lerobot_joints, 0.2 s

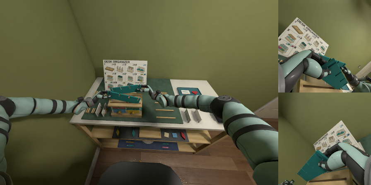R joints 71 33 -98 70 -82 -39 -82, 582 30 1033, 1 100 0, 100 -1 0, 1, tips 14 32 104, 19 46 105, 3 46 105. L joints 68 66 -110 86 -97 -61 -57, 511 208 1033, 0 -100 0, -100 0 1, 1, tips 13 -31 104, 18 -45 105, 4 -45 104. Torso joints 341. Base. Camera 98 4 1474, 71 3 -71, 4 -100 0
{"right_j1.pos": 71.1, "right_j2.pos": 33.4, "right_j3.pos": -97.8, "right_j4.pos": 70.2, "right_j5.pos": -82.2, "right_j6.pos": -39.2, "right_j7.pos": -82.1, "right_grip.pos": 1, "right_thumb_x.pos": 13.5, "right_thumb_y.pos": 32.3, "right_thumb_z.pos": 104.3, "right_index_x.pos": 18.9, "right_index_y.pos": 45.8, "right_index_z.pos": 105.4, "right_middle_x.pos": 3.5, "right_middle_y.pos": 46.1, "right_middle_z.pos": 105.2, "left_j1.pos": 68.4, "left_j2.pos": 65.9, "left_j3.pos": -110.2, "left_j4.pos": 85.7, "left_j5.pos": -96.9, "left_j6.pos": -60.9, "left_j7.pos": -57.3, "left_grip.pos": 2, "left_thumb_x.pos": 12.8, "left_thumb_y.pos": -31.4, "left_thumb_z.pos": 104.2, "left_index_x.pos": 18.1, "left_index_y.pos": -45.0, "left_index_z.pos": 105.1, "left_middle_x.pos": 4.1, "left_middle_y.pos": -45.4, "left_middle_z.pos": 104.2, "t1.pos": 340.9, "forward.pos": 0.0, "left.pos": 0.0, "turn_left.pos": 0.0}

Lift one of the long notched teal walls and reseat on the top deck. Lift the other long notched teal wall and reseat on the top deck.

{"right_j1.pos": 70.5, "right_j2.pos": 33.1, "right_j3.pos": -97.4, "right_j4.pos": 69.7, "right_j5.pos": -83.1, "right_j6.pos": -39.2, "right_j7.pos": -81.6, "right_grip.pos": 0, "right_thumb_x.pos": 15.8, "right_thumb_y.pos": 47.1, "right_thumb_z.pos": 98.3, "right_index_x.pos": 17.4, "right_index_y.pos": 36.1, "right_index_z.pos": 101.4, "right_middle_x.pos": 3.7, "right_middle_y.pos": 40.8, "right_middle_z.pos": 102.9, "left_j1.pos": 67.4, "left_j2.pos": 65.6, "left_j3.pos": -109.2, "left_j4.pos": 85.2, "left_j5.pos": -97.6, "left_j6.pos": -60.6, "left_j7.pos": -57.0, "left_grip.pos": 0, "left_thumb_x.pos": 13.8, "left_thumb_y.pos": -45.3, "left_thumb_z.pos": 99.1, "left_index_x.pos": 16.6, "left_index_y.pos": -36.1, "left_index_z.pos": 101.2, "left_middle_x.pos": 3.8, "left_middle_y.pos": -41.0, "left_middle_z.pos": 102.4, "t1.pos": 347.1, "forward.pos": 0.1, "left.pos": 0.0, "turn_left.pos": 0.0}
